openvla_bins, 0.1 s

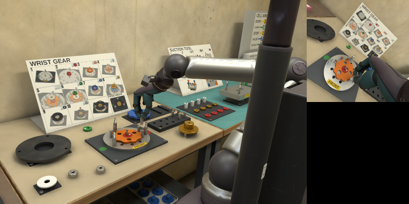R -40 46 947, -9 92 38, -72 -32 61, 2, tips 14 37 124, 24 55 125, 5 55 125, -10 43 56, -22 42 51. Base. Camera 1338, 5 -94 -34

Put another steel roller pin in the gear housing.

123 139 125 128 128 128 0 128 128 128 128 128 128 128 128 128 128 128 128 128 128 128 128 128 128
